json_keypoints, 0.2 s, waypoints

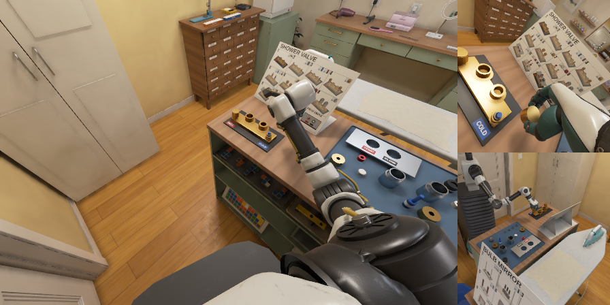R 493 -500 128, 0 0 -100, 68 -73 0, 28, tips 16 24 124, 24 67 125, 7 67 125, -10 43 56, -22 42 51. Base. Head -25 50. Camera 65 -39 643, 57 -27 -77, -42 -91 0
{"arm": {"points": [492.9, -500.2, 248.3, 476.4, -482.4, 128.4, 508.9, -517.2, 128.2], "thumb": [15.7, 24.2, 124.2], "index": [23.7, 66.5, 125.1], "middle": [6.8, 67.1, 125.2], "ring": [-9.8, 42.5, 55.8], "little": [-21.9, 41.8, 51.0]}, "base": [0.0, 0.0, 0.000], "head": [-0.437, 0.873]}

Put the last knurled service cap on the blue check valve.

{"arm": {"points": [508.5, -465.4, 246.0, 496.1, -453.7, 126.1, 520.1, -476.0, 125.9], "thumb": [18.5, 54.3, 114.0], "index": [22.2, 53.5, 121.1], "middle": [5.9, 51.0, 118.2], "ring": [-10.2, 42.3, 56.1], "little": [-21.2, 41.0, 51.7]}, "head": [-0.435, 0.873]}
